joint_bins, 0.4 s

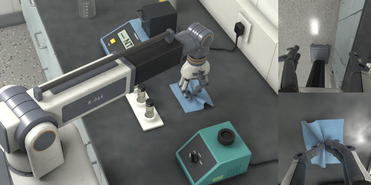R joints 72 85 165 0 -84 -157, 235 -725 17, 0 -1 -100, 8 100 -1, 3, tips 0 -10 145, 12 10 146, -12 11 146. L joints -26 108 214 0 -108 116, 593 -97 260, 0 0 -100, 0 -100 0, 126, tips 0 75 145, 12 -74 147, -12 -74 147. Torso joints 684. Camera -707 -154 1134, 65 -26 -72, -36 -93 1

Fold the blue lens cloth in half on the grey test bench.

129 128 131 128 128 127 0 128 133 128 128 124 128 128 124 128 128 128 128 128 128 128 255 128 128 128 128 128 128 128 128 128 128
